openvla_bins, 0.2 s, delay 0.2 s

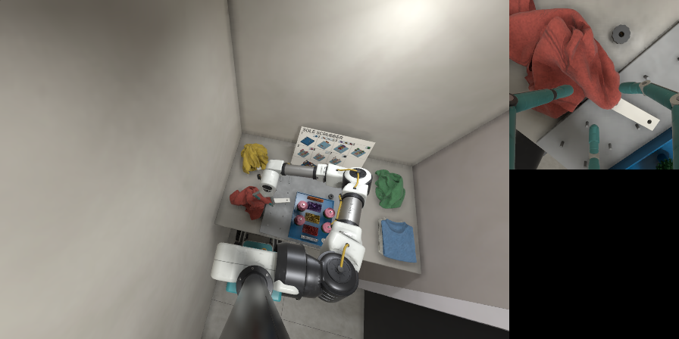R 68 168 1194, 0 41 91, 100 -5 2, 71, tips 0 -40 199, 40 23 199, -35 20 199. Base. Camera 2029, 0 -40 -92

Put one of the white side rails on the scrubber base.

130 129 129 127 138 151 105 128 128 128 128 128 128 128 128 128 128 128 128
